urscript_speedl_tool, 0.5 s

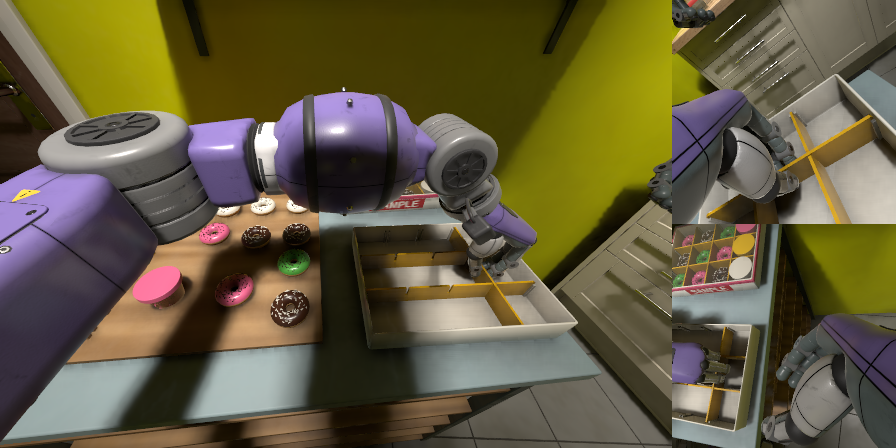R 420 139 219, -65 61 -46, -2 59 81, 39, tips 15 20 124, 21 74 125, 4 74 125, -12 75 122. L 233 289 225, 5 100 1, -100 5 -7, 0, tips 15 -39 124, 23 -54 125, 6 -54 125, -10 -43 55. Base. Camera 321, 0 65 76, 100 0 0

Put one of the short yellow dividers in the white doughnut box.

speedl(in_tool([0.000, 0.000, 0.000, 0.00, 0.00, 0.00]), a=5) # right
rq_move(151) # right
set_thumb([0.000, 0.000, 0.000]) # right
set_index([0.000, 0.000, 0.000]) # right
set_middle([0.000, 0.000, 0.000]) # right
set_ring([0.000, 0.000, 0.000]) # right
speedl(in_tool([0.000, 0.000, 0.000, 0.00, 0.00, 0.00]), a=5) # left
rq_move(218) # left
set_thumb([-0.001, 0.016, 0.001]) # left
set_index([0.000, -0.017, 0.000]) # left
set_middle([0.000, -0.017, 0.000]) # left
set_ring([0.000, 0.004, 0.009]) # left
set_base([0.000, 0.000, 0.000])
